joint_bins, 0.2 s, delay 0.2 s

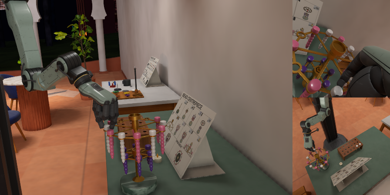R joints 58 9 103 14 -76 -21, 427 -426 264, 2 -1 -100, 81 -59 2, 11, tips 19 33 149, 21 74 151, 8 54 78, -13 51 69. Torso joints 819. Camera 400 -1418 594, 17 96 -23, 98 -19 -5

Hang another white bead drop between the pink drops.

128 128 128 128 128 128 53 128 128 129 128 130 128 128 129 128 128 128 130 128
